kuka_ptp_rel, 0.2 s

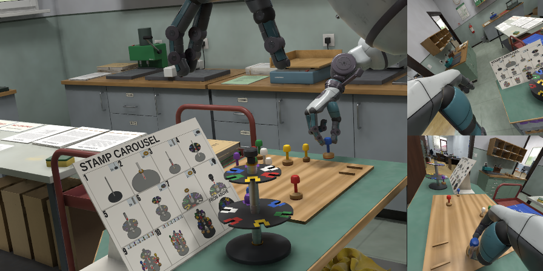R joints 112 82 -116 110 118 -36 -24, 555 -366 96, -20 28 -94, 80 60 0, 8, tips 22 38 153, 23 79 154, 9 54 89. L joints 32 74 34 111 79 -103 11, 512 605 489, 0 0 -100, -100 0 0, 119, tips 21 14 152, 30 -130 154, 6 -130 154. Torso joints 498. Base. Camera 241 1377 590, 38 -89 -25, -93 -37 -10

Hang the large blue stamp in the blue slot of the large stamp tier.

R: PTP_REL {A1 6.59, A2 0.48, A3 -1.70, A4 2.41, A5 -2.30, A6 -2.84, A7 6.12}
R: GRIP(0.0)
R: SET_index({index_x 0.1, index_y -1.5, index_z -0.5})
R: SET_middle({middle_x 0.1, middle_y 0.4, middle_z -3.4})
L: PTP_REL {A1 0.00, A2 0.10, A3 -0.27, A4 -0.12, A5 0.00, A6 0.21, A7 -0.01}
